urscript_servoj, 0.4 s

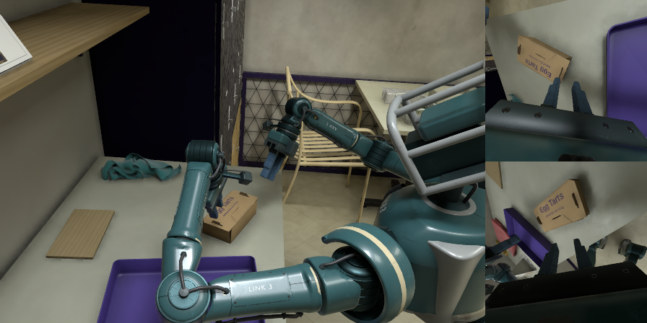R joints 82 9 -54 76 -86 93 54, 481 70 148, -12 55 -82, 18 -80 -57, 30. L joints 88 70 -63 111 -76 92 -101, 433 280 144, 22 -31 -93, -53 76 -38, 24. Torso joints 251. Base. Camera -232 721 735, 69 -53 -49, -59 -80 4
servoj([1.4247, 0.1553, -0.9491, 1.3288, -1.4977, 1.6300, 0.9384]) # right
rq_move(185) # right
servoj([1.5369, 1.2213, -1.0919, 1.9355, -1.3350, 1.6093, -1.7695]) # left
rq_move(199) # left
set_torso([0.251])
set_base([0.000, 0.000, 0.0000])

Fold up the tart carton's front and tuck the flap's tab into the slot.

halt
